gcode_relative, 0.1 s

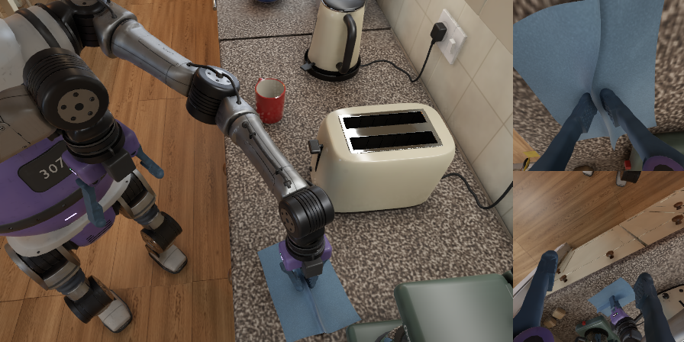R 443 33 253, 0 0 -100, 0 100 0, 100. L 710 175 16, 18 -12 -98, 56 83 0, 7. Camera 794 -61 713, -39 45 -81, 77 64 -1

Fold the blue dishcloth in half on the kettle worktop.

T2 G91 G1 X0.3 Y0.2 Z0.2 A-0.1 B0.2 C0.0 S3.4
